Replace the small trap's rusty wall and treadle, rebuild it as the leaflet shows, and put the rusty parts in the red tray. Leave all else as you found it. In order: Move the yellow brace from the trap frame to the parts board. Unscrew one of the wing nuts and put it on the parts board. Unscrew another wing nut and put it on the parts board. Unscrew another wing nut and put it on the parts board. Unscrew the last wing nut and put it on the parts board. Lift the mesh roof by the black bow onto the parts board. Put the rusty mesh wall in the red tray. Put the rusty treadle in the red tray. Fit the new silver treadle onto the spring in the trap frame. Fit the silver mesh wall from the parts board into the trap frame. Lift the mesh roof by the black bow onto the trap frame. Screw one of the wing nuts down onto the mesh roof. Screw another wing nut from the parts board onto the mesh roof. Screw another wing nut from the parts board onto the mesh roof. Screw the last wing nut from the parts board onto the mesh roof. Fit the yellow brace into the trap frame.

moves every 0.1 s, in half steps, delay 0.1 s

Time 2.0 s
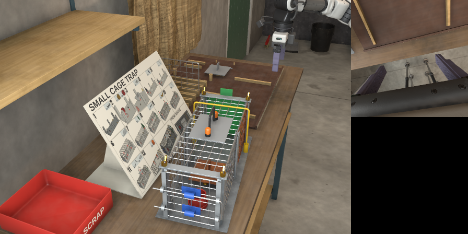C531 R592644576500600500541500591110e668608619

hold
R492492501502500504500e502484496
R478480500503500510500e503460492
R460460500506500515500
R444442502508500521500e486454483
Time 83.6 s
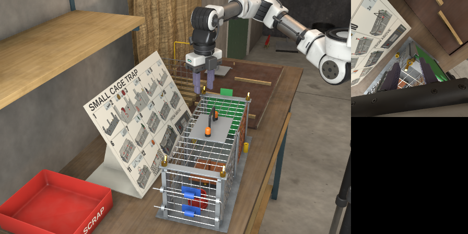C531 R520644527500600500587500549043e576595597

R502502500500610500500e504492502
R502500500500610500500e500504504
R500500500500610500500
R500502500500608500500e500506502
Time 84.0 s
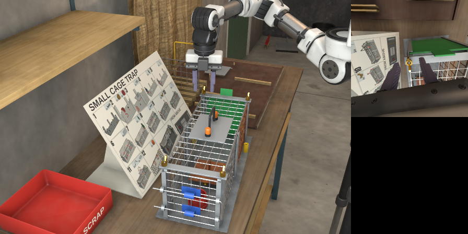C531 R520644527500600500596500473043e577593597

R500500500500610500500e500500500
R500500498500610500500e496512502
R498500500500610500500e498502500
R500500500500608500500e500500500
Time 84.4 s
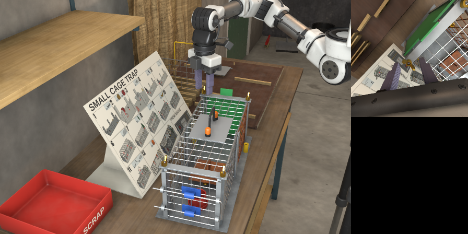C531 R520644527500600500550500414043e577594597

R500500502500608500500e500500500
R500500500500594500500
R498500500500574500500
R500500500500544500500
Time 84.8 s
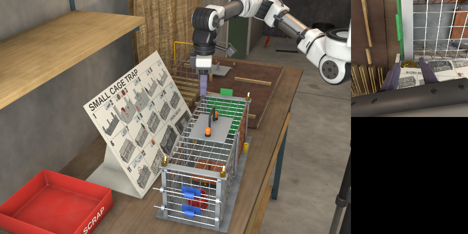C531 R520644527500600500483500402043e577594597

R500500500500518500500
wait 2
R500500500500500500460
R500500500500500500460
R500500500500500500460
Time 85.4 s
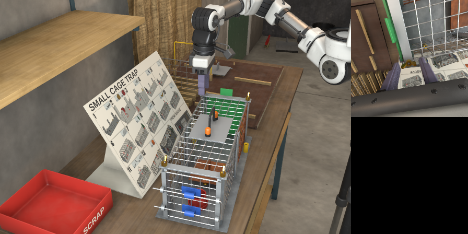C531 R520644527500600500469500405043e578591596

hold
R500500498500500500490
R500500498500500500490
R500500498500498500490
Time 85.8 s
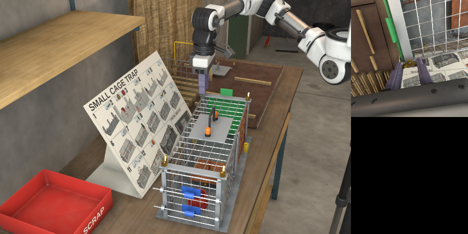C531 R520644527500600500469500405031e578591596

R500500498500480500500
R500500498500456500500
R500500498500428500500
R500500498500406500500
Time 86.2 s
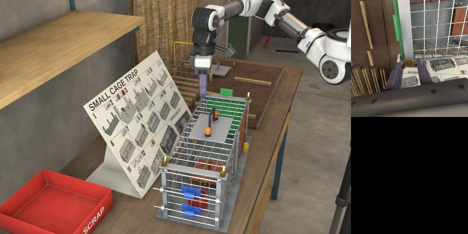C531 R520644527500600500489500401031e577593596

R500500498500392500500e483544506
R500498498500388500500
R500498498500388500500
R500498498500390500500e494512499
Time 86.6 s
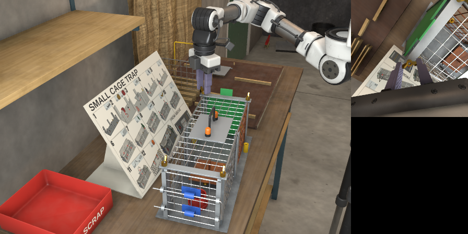C531 R520644527500600500559500419031e575600598

R500498498500390500500e498502498
R500498498500388500500
R500496498500388500500e500496500
R500496498500390500500
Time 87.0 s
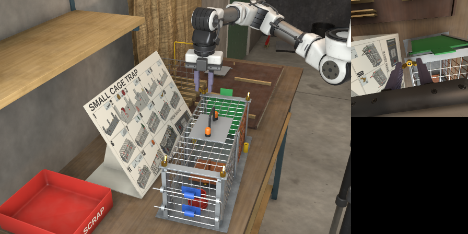C531 R520644527500600500599500484031e573603598

R500496498500390500500e502496500
R500496498498390500500e502494500
R500496498498390500500
R500494498500392500500e500496498
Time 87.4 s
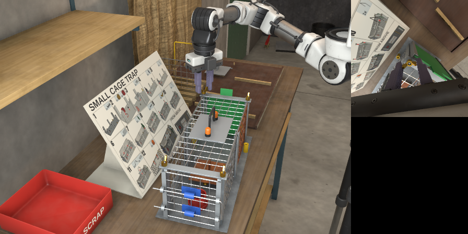C531 R520644527500600500582500558031e574602598

R500494498500406500500e504490498
R500494498498426500500
R500494498498456500500
R500494498500482500500
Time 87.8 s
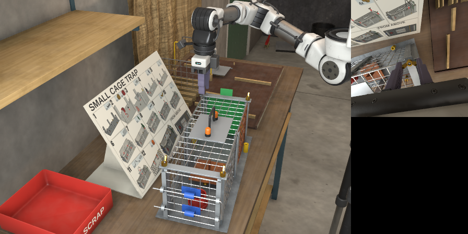C531 R520644527500600500534500594031e574602598

hold
hold
hold
R500500500500500500500
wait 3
R500500500500500500514
R500500500500500500512
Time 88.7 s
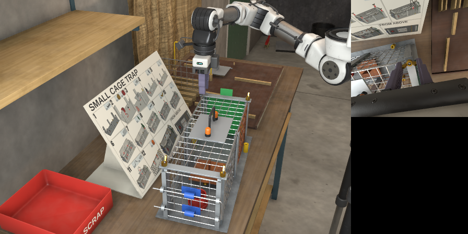C531 R520644527500600500530500595031e573603598

hold
hold
hold
hold
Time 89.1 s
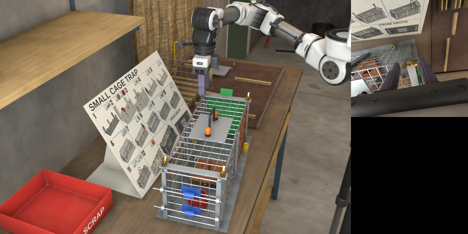C531 R520644527500600500530500595043e573603598

R500500500500506500500
R500498498500526500500
R500496498500552500500
R500496500500580500500
R500498500500598500500
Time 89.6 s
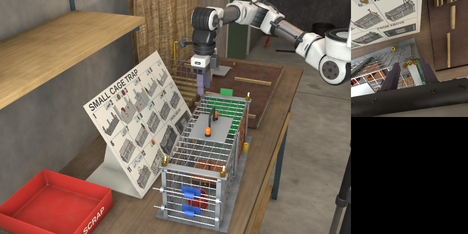C531 R520644527500600500547500588043e574601597

R500500500500608500500
R500500500500610500500
R500500498500610500500e508482499
R500500500500608500500e504494500
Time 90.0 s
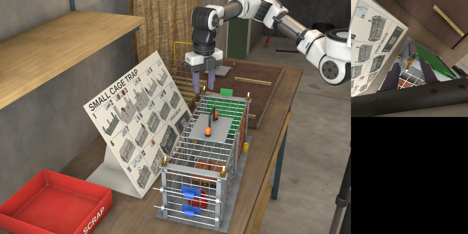C531 R520644527500600500594500534043e577594596

R500502500500608500500e504498502
R500502500500610500500e502502502
R500500500500610500500e500502502
R500500500500610500500e498506502
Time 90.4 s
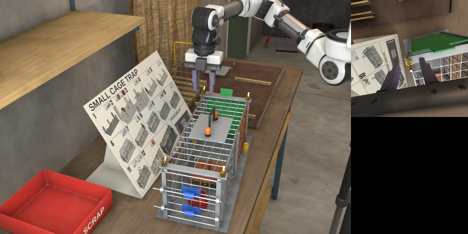C531 R520644527500600500591500459043e577593596

R500500500500610500500
R502500500500610500500e498504500
R500500500500610500500
R500502500500604500500e496508502
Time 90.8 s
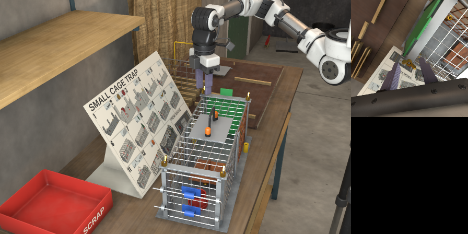C531 R520644527500600500536500407043e577593596

R500502500500588500500e496508500
R500500498500566500500
R498500500500536500500
hold
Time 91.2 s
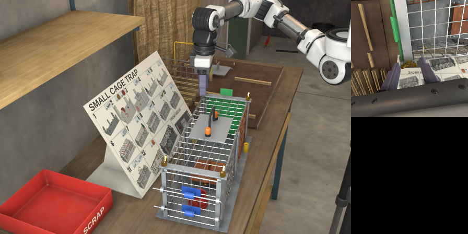C531 R520644527500600500475500403043e577594597

hold
R500500500500500500460
R500500500500500500460
R500500500500500500460
hold
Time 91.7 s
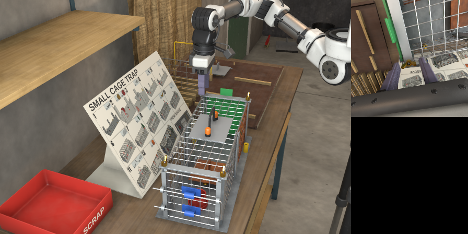C531 R520644527500600500469500405043e577593596

hold
R500500498500500500469
hold
R500500498500484500500
R500500498500462500500
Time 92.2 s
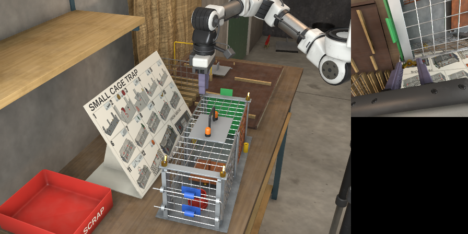C531 R520644527500600500469500405031e577593596

R500500498500432500500
R500498498500408500500
R500498498498396500500
R500500498498392500500e484544504
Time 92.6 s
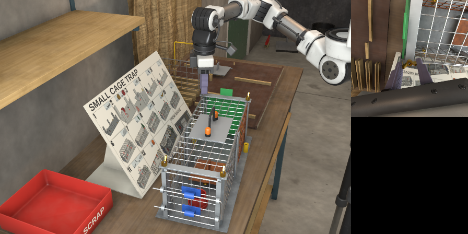C531 R520644527500600500511500401031e576597597

R500500498500390500500
R500500498500390500500e496508500
R500500498498390500500
R500500498498390500500e502496502
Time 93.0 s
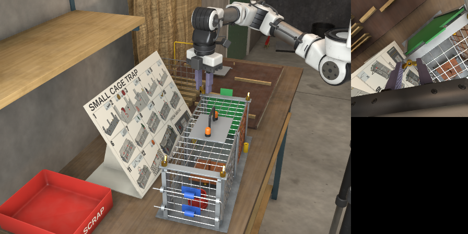C531 R520644527500600500577500437031e573603597

R500502498500390500500e502496500
R500500498500390500500e500498500
R500500498498390500500e502494500
R500500498498392500500
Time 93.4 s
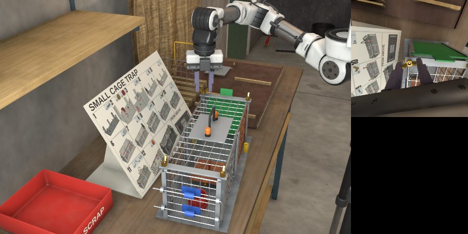C531 R520644527500600500600500509031e573603597

R500500498500392500500e500500500
R500500498500390500500e502496498
R500498498500402500500
R500498498498422500500
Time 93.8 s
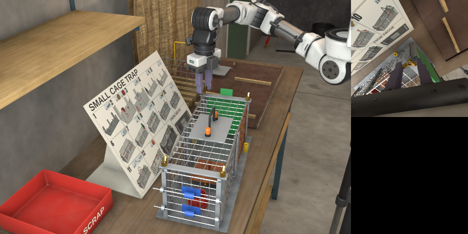C531 R520644527500600500565500576031e574602597

R500498498498450500500
R500500498
R500500498500494500500
hold
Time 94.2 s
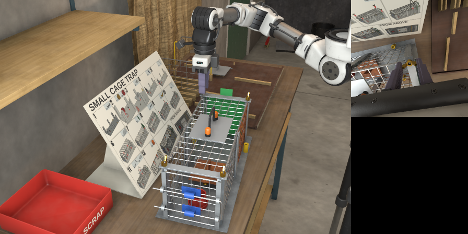C531 R520643527500600500531500595031e573605598

hold
hold
R500496498
R500492498
R500488498e504482500
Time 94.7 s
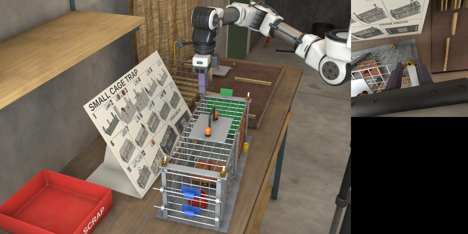C531 R520643527500600500530500595031e573604597

R500490498e508474499
R500490498e510470497
R500492500
R500490502e506482499
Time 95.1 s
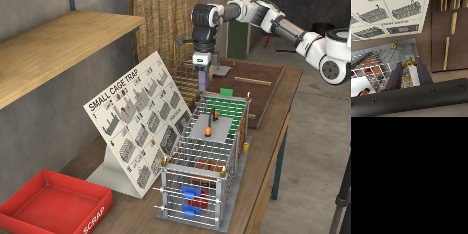C531 R520641526500600500530500595031e574600597

R500490502
hold
hold
R500500502500502500500
R510498519500508500500
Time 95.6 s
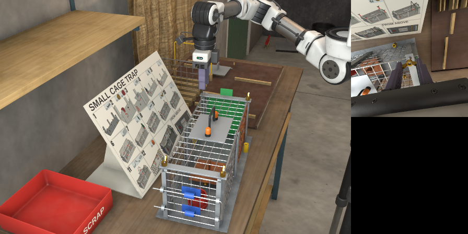C531 R520640527500600500530500595031e575598597

R520494540500514500500
R533490565500522500500
R543488582500530500500
R548492591500534500500
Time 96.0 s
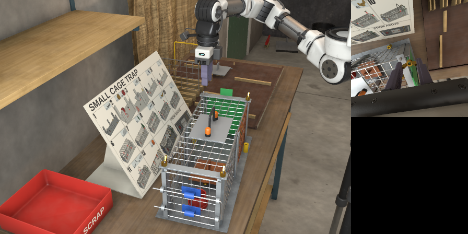C531 R524639534500600500539500592031e581598602

R546498594500534500500
R542506594500534498500
R543512596500534498500
R543514596500532498500
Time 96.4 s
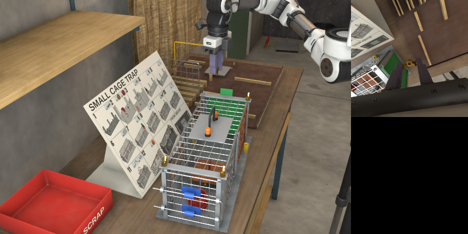C531 R533638553500600499560501580031e600599612

R543516596502532500500
R541520596502532500500
R541524598502532500500e596496510
R541522596500532498500e597480500
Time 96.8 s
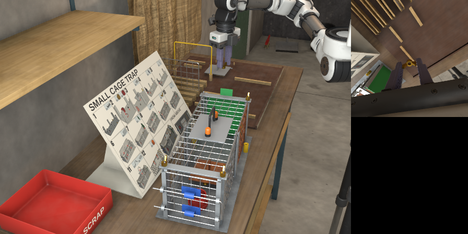C531 R542642573500600500577501564031e618603617

R540518594500532500500
R540518592500532500500
R540522594500532500500
R543524596500532500500
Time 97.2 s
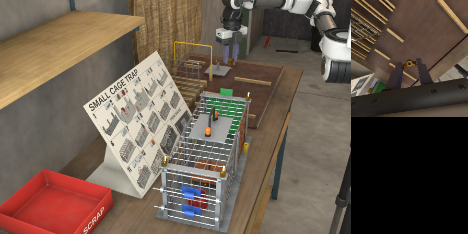C531 R551646592500600499589501545031e636602617

R542522594502532500500
R545522596502532500500e555508492
R545522596502532500500
R543522596500532500500
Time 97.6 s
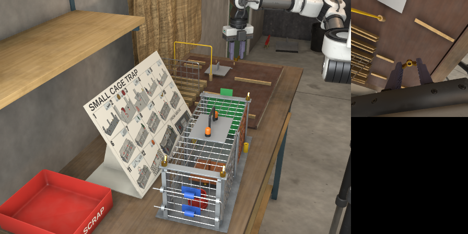C531 R560651611500600499597500523031e649606616

R540522594500532500500
R541524596500532498500
R543524596502532498500
R543526600502532500500
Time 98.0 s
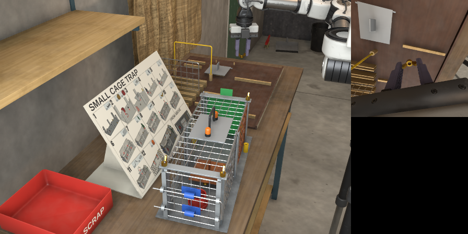C531 R568655631500600499600500500031e656609615

R541526600502532500500
R539532602500532500500
R539536598502530500500
R537546582502526500500
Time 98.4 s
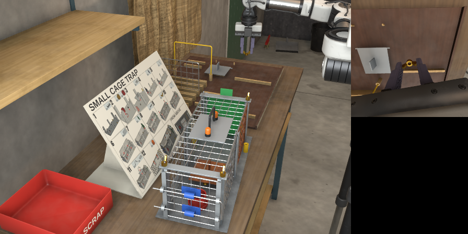C531 R577661651500600499597500478031e659612615

R533552563502522500500
R525562548502516500500
R520566536500512500500
R510556519
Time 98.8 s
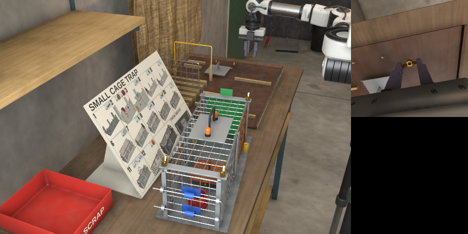C531 R584672666500600499593500462031e659617615

R503540506
R500520500502500500500
hold
R500500500
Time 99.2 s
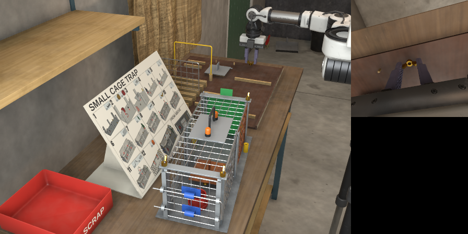C531 R586680668500600499591500460031e659621616

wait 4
R500498500
hold
hold
hold
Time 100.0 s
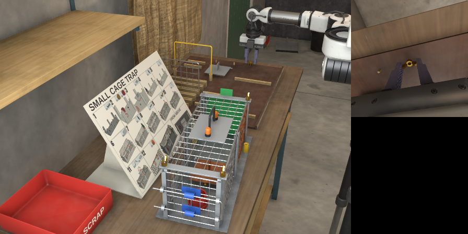C531 R586680668500600500591500460031e659621616

R500502500
hold
R500504500
R498504500
R498504500
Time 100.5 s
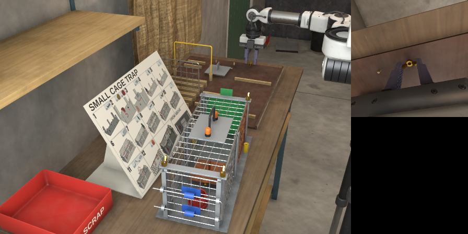C531 R586681668500600500591500460031e659621616

R500504500
R500504502
R500504502
R500504500
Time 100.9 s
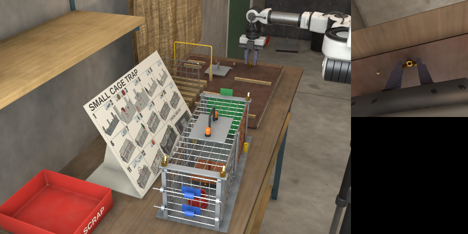C531 R586682668500600500591500460031e659622616

R500504500
R500504500
R500504500
R500500500
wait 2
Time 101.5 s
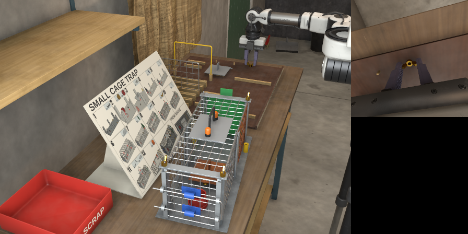C531 R586682668500600500591500460031e659622616

hold
hold
hold
R500500500500500500515
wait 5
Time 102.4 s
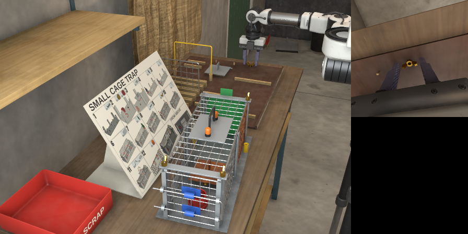C531 R586682668500600500591500460046e659622616

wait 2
R500478500
R500454498
R497430486500502500500
R493422469500504500500
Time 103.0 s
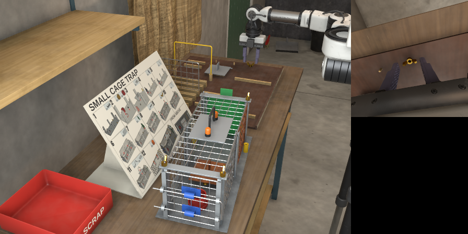C531 R586678668500600500591500460046e659620616

R488428443500514500500
R485442421500524500500
R480456408498528500500
R477462404498528500500
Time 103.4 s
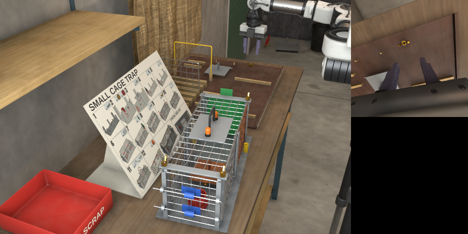C531 R583664658500600500587500451046e662612614

R475466402498526500500
R476464404500526500500
R476466404500526500500
R476466404498526500500
